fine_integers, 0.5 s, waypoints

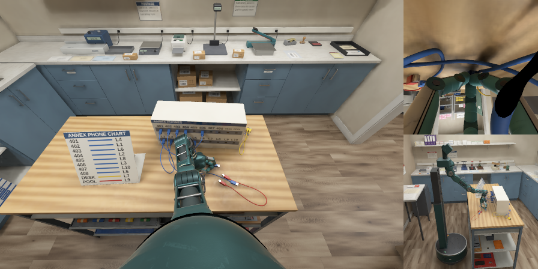R 543 -56 22, 21 -67 -71, 91 -13 40, 1, tips 0 -9 153, 5 3 149, -11 6 153. Base. Head 0 50. Camera 106 0 805, 64 0 -77, 0 -100 0
54273,-5567,2250,19096,14223,-3223,139,0,-939,15277,465,269,14918,-1058,611,15313,0,0,0,2,8723

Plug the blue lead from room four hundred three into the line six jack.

53732,-10178,2190,19830,13363,-3648,0,0,-875,15201,-59,-26,14619,-1073,562,15302,0,0,-2,8,8723
